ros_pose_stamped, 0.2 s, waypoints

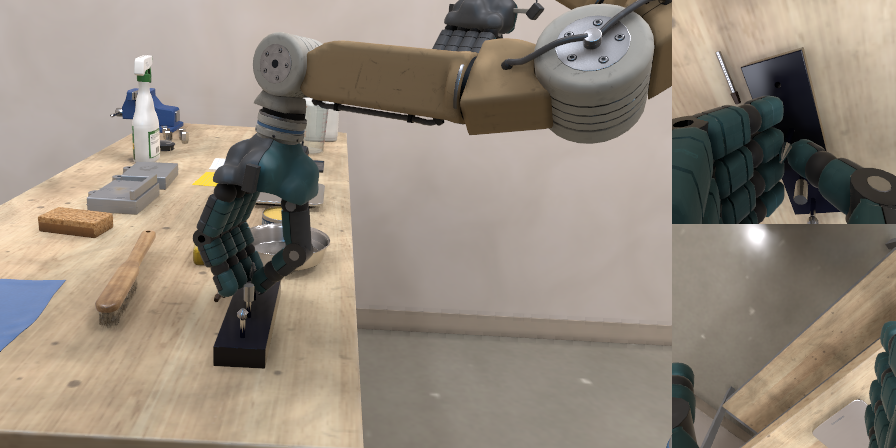R 623 23 275, 0 0 -100, 0 100 0, 156, tips 0 -96 181, 43 93 184, 14 93 184, -14 93 184, -43 93 184. L 546 618 70, 10 14 -99, -86 -49 -16, 2, tips 0 17 180, 43 -11 183, 14 -11 183, -14 -11 183, -43 -11 183. Camera -35 1062 388, 66 -68 -32, -70 -71 6
right_pose: {position: {x: 0.6232, y: 0.0231, z: 0.2755}, orientation: {x: -0.001, y: -1.000, z: 0.001, w: 0.002}}
right_gripper: {position: 0.1564}
right_thumb: {thumb_x: 0.0000, thumb_y: -0.0958, thumb_z: 0.1806}
right_index: {index_x: 0.0427, index_y: 0.0929, index_z: 0.1837}
right_middle: {middle_x: 0.0142, middle_y: 0.0929, middle_z: 0.1837}
right_ring: {ring_x: -0.0142, ring_y: 0.0929, ring_z: 0.1837}
right_little: {little_x: -0.0427, little_y: 0.0929, little_z: 0.1837}
left_pose: {position: {x: 0.5464, y: 0.6181, z: 0.0705}, orientation: {x: -0.862, y: 0.500, z: -0.006, w: 0.086}}
left_gripper: {position: 0.0024}
left_thumb: {thumb_x: 0.0000, thumb_y: 0.0170, thumb_z: 0.1796}
left_index: {index_x: 0.0427, index_y: -0.0111, index_z: 0.1831}
left_middle: {middle_x: 0.0142, middle_y: -0.0112, middle_z: 0.1832}
left_ring: {ring_x: -0.0142, ring_y: -0.0111, ring_z: 0.1831}
left_little: {little_x: -0.0427, little_y: -0.0111, little_z: 0.1831}

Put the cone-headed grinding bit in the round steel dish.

right_pose: {position: {x: 0.6231, y: 0.0228, z: 0.2756}, orientation: {x: -0.002, y: -1.000, z: 0.001, w: 0.001}}
left_pose: {position: {x: 0.5473, y: 0.6159, z: 0.0838}, orientation: {x: -0.864, y: 0.496, z: -0.006, w: 0.085}}
left_gripper: {position: 0.0000}
left_thumb: {thumb_x: 0.0000, thumb_y: 0.0052, thumb_z: 0.1747}
left_index: {index_x: 0.0427, index_y: -0.0067, index_z: 0.1817}
left_middle: {middle_x: 0.0142, middle_y: -0.0077, middle_z: 0.1817}
left_ring: {ring_x: -0.0142, ring_y: -0.0066, ring_z: 0.1817}
left_little: {little_x: -0.0427, little_y: -0.0066, little_z: 0.1817}
